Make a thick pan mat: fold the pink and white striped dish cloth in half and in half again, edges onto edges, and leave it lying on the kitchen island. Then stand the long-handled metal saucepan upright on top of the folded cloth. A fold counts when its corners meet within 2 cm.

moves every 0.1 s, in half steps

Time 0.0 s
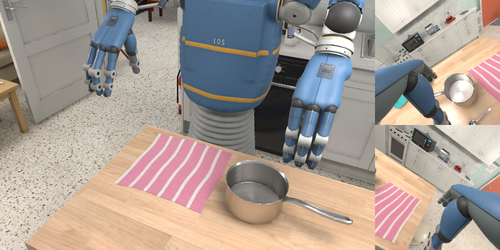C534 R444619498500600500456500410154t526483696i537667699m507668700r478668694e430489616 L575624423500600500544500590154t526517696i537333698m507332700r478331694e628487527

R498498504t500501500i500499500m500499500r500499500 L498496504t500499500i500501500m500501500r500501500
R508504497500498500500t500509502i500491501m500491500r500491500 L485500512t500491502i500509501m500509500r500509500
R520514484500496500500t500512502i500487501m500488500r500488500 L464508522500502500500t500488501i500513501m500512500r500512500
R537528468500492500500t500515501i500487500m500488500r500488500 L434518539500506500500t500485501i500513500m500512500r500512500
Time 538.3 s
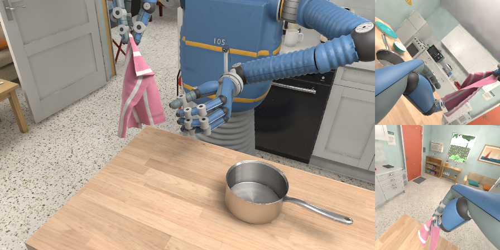C534 R464567456490594467404500527000t526564698i536585701m507579699r478581694e501494581 L495628462406514468468500595042t526459698i537391699m507391699r478390693e632577477

hold
hold
hold
hold
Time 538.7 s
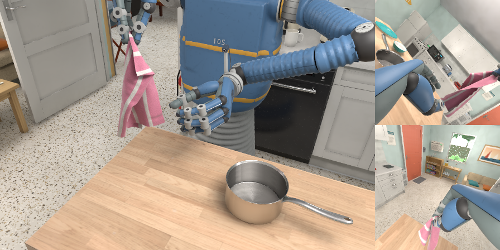C534 R464567456490594467404500527000t526564698i536585701m507579699r478581694e501494581 L495628462406514468468500595042t526459698i537391699m507391699r478390693e632577477

hold
hold
hold
L496498502t500498500
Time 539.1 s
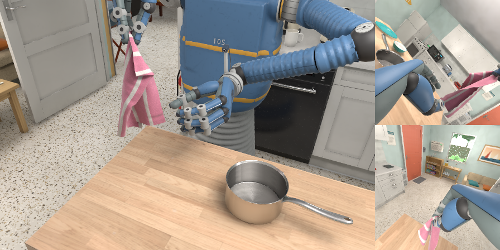C534 R464567456490594467404500527000t526564698i536585701m507579699r478581694e501494581 L495628462406514468468500595042t526459698i537391699m507391699r478390693e632577477

L486500499t500494500i500504500m500504500r500505500
L473504495
L457506488t500495500i500504500m500505500r500505500
L446510482t500498500i500504500m500504500r500503500
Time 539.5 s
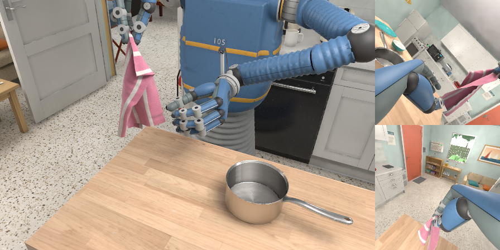C534 R464567456490594467404499528000t526564698i536585701m507579699r478581694e501494581 L491629460406514468468500595031t526453698i537396699m507396699r478396693e629577476

L437512478t500495499m500501500
L437512478t500499500m500501500
L446510484t500495499i500502500m500502500
L459506488t500502500i500499500m500499500
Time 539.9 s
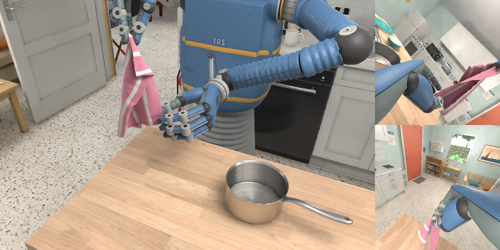C534 R464567456490594467404499528000t526564698i536585701m507579699r478581694e501494581 L482631456406513468468500595025t527449697i537399699m507398699r478397693e620579476

L475502495i500500501m500501500
Lt500503501i500499500
Li500501500m500501500
hold
hold
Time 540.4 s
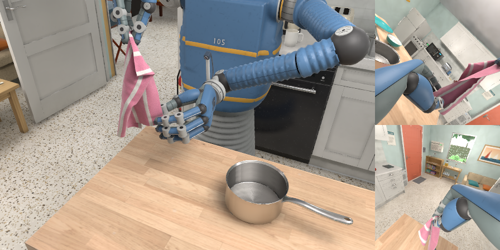C534 R464567456490594467404500527000t526564698i536585701m507579699r478581694e502494581 L480632456406514468468500595028t526452698i537399700m507398699r478397693e617579475

hold
R498496504
hold
L498496502
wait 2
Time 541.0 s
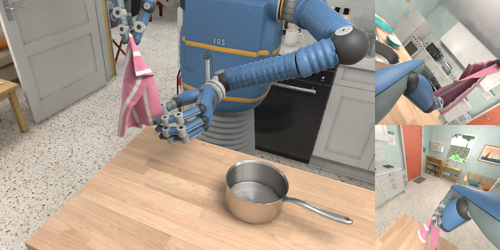C534 R464567456490594467404500527000t526564698i536585701m507579699r478581694e501494581 L479631455406514468468500595028t526452698i537399700m507398699r478397693e617579475

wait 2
Lt500494500i500505500m500504500r500505500
hold
Lt500495500i500506500m500505500r500505500
Lt500495500i500506500m500505500r500505500
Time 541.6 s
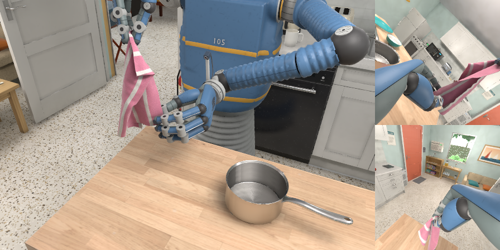C534 R464567456490594467404500527000t526564698i536585701m507579699r478581694e501494581 L479631455406514468468500595019t527447698i537403700m507402699r478402693e617579475

Lt500495500i500506500m500505500r500505500
Lt500495500i500506500m500505500r500505500
Lt500495500i500506500m500505500r500505500
Lt500495500i500506500m500505500r500505500
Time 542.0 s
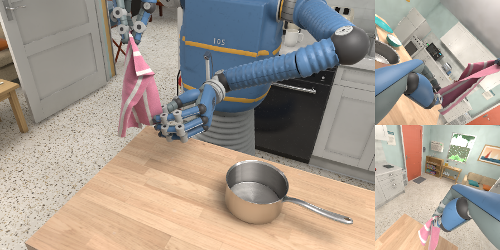C534 R464567456490594467404500527000t526564698i536585701m507579699r478581694e501494581 L479631455406514468468500595004t527440698i537411700m507409699r478409694e617579475

Lt500495500i500505500m500505500r500505500
Lt500495500i500507500m500505500r500505500
Lt500494499m500505500r500505500
Lt500493499m500505500r500505500
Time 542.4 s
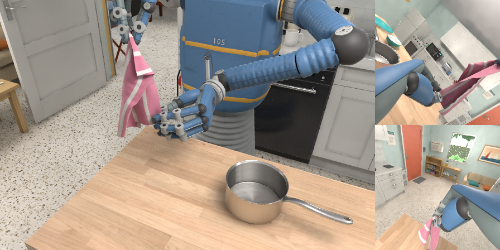C534 R464567456490594467404500527000t526564698i536585701m507579699r478581694e501494581 L479631455406514468468500595000t527438699i537415701m507416700r478415694e617579475

Lt500492498i500507498m500501500r500504500
Lt502479493i499514495m500504498
Lt503467488i499521492m500507496
Lt504464486i498523491m501508496
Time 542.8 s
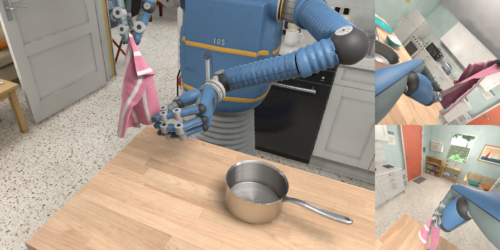C534 R464567456490594467404500527000t526564698i536585701m507579699r478581694e501494581 L479631455406514468468500595000t527435699i538415701m507420698r478419694e617579475

hold
hold
hold
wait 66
R495498509500492500500e471502493 L504488502502506496500
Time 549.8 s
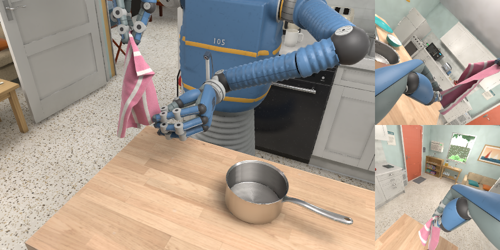C534 R464567456490594467404500527000t526564698i536585701m507579699r478581694e501494581 L479631455406514468468500595000t526435699i536415701m508420698r478419694e617579475

R491500511500482500500e448486507 L512478497501510494500
R486502516500470498500e422470526 L523464492503518490500
R484502518500460498500e407462538 L531456491503524486500
R482502520498454498500e406462546 L537450488502528484500
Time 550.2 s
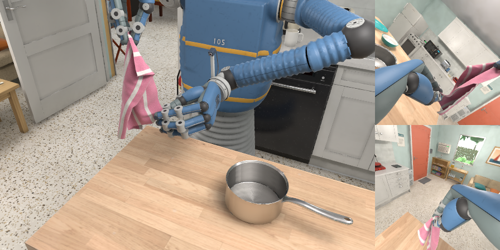C534 R462568457494594466401499515000t526564698i536585701m507579699r478581694e493489586 L482628454405518475475500597000t526434699i536415701m508420698r478419694e626573476

R484502520500450498500 L539448488502528482500t504466486
R484502518500450498500 L539446488502528482500
R484502518500450498500 L537446488502528482500
R482504518500452498500 L537444488502528482500
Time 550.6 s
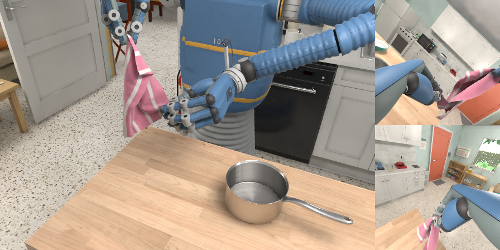C534 R460569459504594466401500488000t526564698i536585701m507579699r478581694e480482596 L488621453404527490490501600000t526434699i536414701m508419699r478419694e643560481

R482504520498452498500 L535442488502528480500e585432543
R480506522498456498500 L531434491499526476500e573424545
R482506522500458498500 L527430493497526474500e549408547
R482506524500460500500 L524424496493524473500e525386550
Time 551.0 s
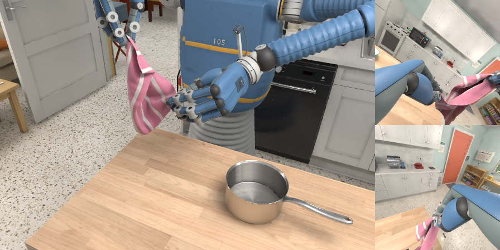C534 R458570462513594468407500463000t526564698i536585701m507579699r478581694e468479605 L493613452408538505506500600000t526434698i536414702m508419699r478419694e656549488

R482506522500462500500 L522424496493522471500e502368554
R482508522498462500500 L520426496493522471500e482356560
R482508522498462498500 L520424496493522469500i499525490e463340572
R482510522500462498500 L520424496493522469500e444332582
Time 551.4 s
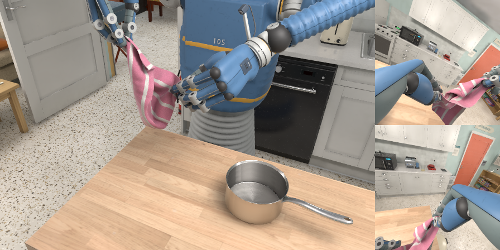C534 R457572464518594471416499446000t526564698i536585701m507579699r478581694e455480611 L496604452414550515518501598000t526434698i536414702m508419699r478419694e657528497

R482510524500460498500 L520418496491522469500e422324597
R480512524500458498500 L521412494490524467500
R483516526500456498500 L518406498488524461500
R485522526498458498500e381558512 L512400503487520457500
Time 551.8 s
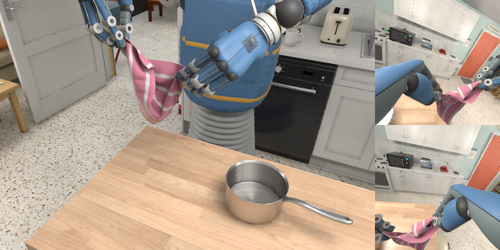C534 R454574468524594476430500429000t526564698i536585701m507579699r478581694e439484616 L500593451426563524531501595000t526433698i536413702m508419699r478419694e647503513

R487528526498462496500e386560510 L503394510483516454500
R489534527495464494500 L495392515481514454500
R491534525495470494500 L494400517479512456500
R494528521495474494500 L494418517482510464500
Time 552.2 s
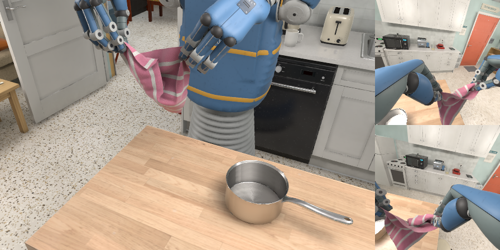C534 R453579472530593481449499414000t526564698i536585701m507579699r478581694e423492619 L502576452447581525542500591000t526433698i536413702m508419699r478419694e626481536

R498520516498482496500 L495444513487506473500
L497470506492504483500
L500488502
hold
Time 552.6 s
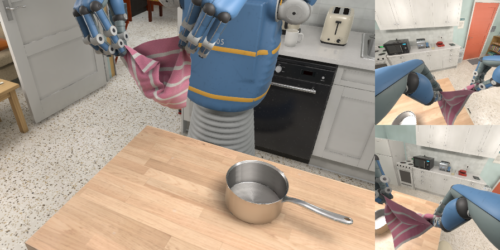C534 R452582474533593482456499410000t525564698i536585701m507579699r478581694e416496621 L502570454458588521544499590000t526433698i536413702m508419699r478419694e614475547

hold
hold
L502496504
hold
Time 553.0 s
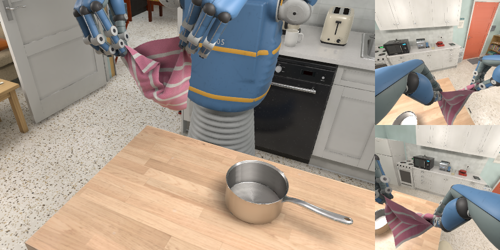C534 R452582474533593483456499410000t525564698i536585701m507579699r478581694e416496621 L502570453458588521544500590000t526433698i536413702m508419699r478419694e614475547

R502498502
hold
R504498502
hold
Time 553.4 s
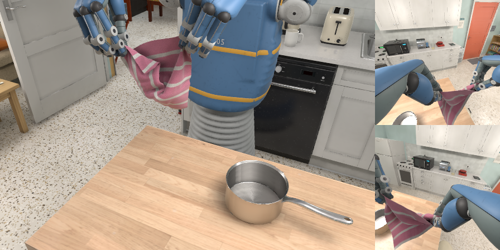C534 R452582474534593483456499410000t525564698i536585701m507579699r478581694e416496621 L502570453458588521544500590000t526433698i536413702m508419699r478419694e614475547

hold
hold
hold
hold
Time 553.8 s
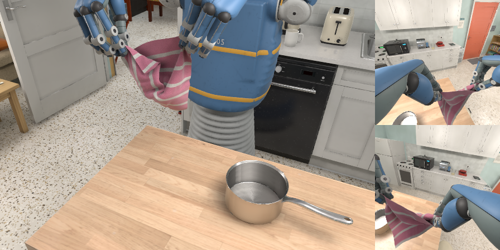C534 R452582474533593483455499410000t525564698i536585701m507579699r478581694e417496621 L502570453458588521544500590000t526433698i536413702m508419699r478419694e614475547

hold
hold
hold
hold
hold
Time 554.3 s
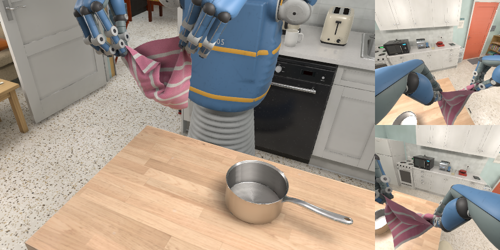C534 R452582474533593483456499410000t525564698i536585701m507579699r478581694e417496621 L502570453458588521544500590000t526433698i536413702m508419699r478419694e614475547

hold
hold
hold
hold
hold
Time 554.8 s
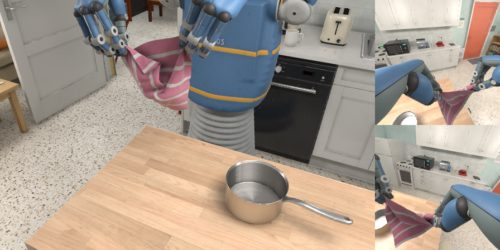C534 R452582474534593483456499410000t525564698i536585701m507579699r478581694e416496621 L502570453458588521544500590000t526433698i536413702m508419699r478419694e614475547

hold
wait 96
Rt504531487i500478491m501493496
Rt503517493i500490496m500503499r500508501
Rt501493498i500510499m500520501r500514500
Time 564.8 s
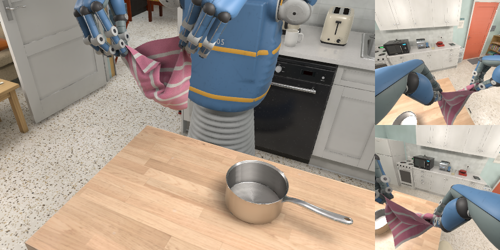C534 R452582474533593483456499410000t526564698i538585701m507580699r478583694e416496621 L502570453458588521544500590000t526433698i536413702m508419699r478419694e614475547

Rt500477500i499523498m500528502r501521500
Rt501474502i500524499m500522501r501514499
Rt500482502i500516500m500512500r500513500
Rt500495500i500504500r499509500
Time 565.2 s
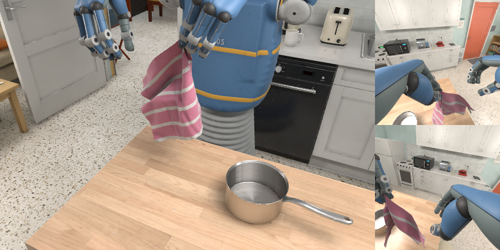C534 R452582474534593483456499410043t526540698i537610700m507609700r478606694e416496621 L502570453458588521544500590000t526433698i536413702m508419699r478419694e614475547

Rm500501500
Rr500502500
hold
R496498504
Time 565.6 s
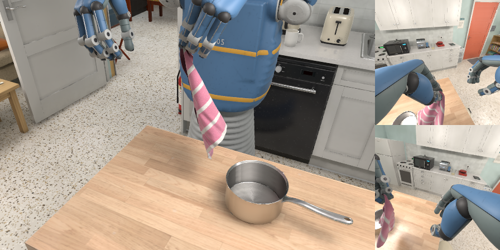C534 R452582474534593483456499410043t526541698i537609700m507609700r478610694e416496621 L502570453458588521544500590000t526433698i536413702m508419699r478419694e614475547

R479500514
R463506526500500498500
R454524537495506488500e451534531
R456546545490510477500
